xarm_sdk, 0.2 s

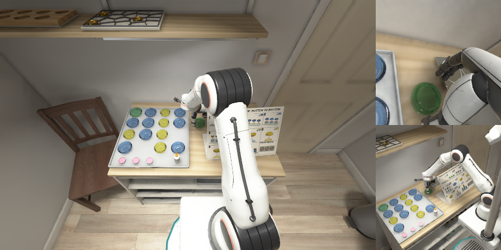R 710 74 57, 1 -1 -100, 76 -64 2, 104, tips 21 4 176, 33 129 178, 9 129 178, -14 57 94, -30 55 84. Base. Head 0 50. Camera 19 157 828, 64 0 -77, 0 -100 0
arm.set_servo_cartesian([710.3, 73.8, 57.4, 179.1, 0.2, 49.9])
arm.set_gripper_position(646)
arm.move_thumb(20.9, 4.1, 176.5)
arm.move_index(33.2, 128.9, 178.4)
arm.move_middle(9.3, 129.1, 178.3)
arm.move_ring(-13.9, 56.9, 93.8)
arm.move_little(-30.4, 55.0, 84.4)
base.move(0.0, 0.0, 0.0)
head.move(-0.1, 50.5)

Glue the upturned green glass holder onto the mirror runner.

arm.set_servo_cartesian([711.2, 73.6, 50.4, 179.4, -0.1, 49.9])
arm.move_index(33.2, 129.1, 178.4)
arm.move_middle(9.3, 129.2, 178.3)
arm.move_ring(-13.9, 57.1, 92.9)
arm.move_little(-30.1, 55.4, 84.2)
base.move(0.1, -0.1, 0.0)
